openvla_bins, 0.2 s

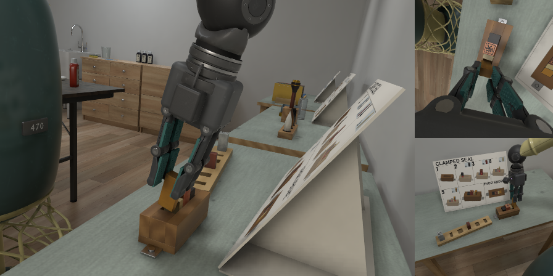R -45 50 413, -33 88 34, 87 43 -26, 24. Camera 274, 11 -96 -26

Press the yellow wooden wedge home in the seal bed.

129 128 129 128 128 128 34
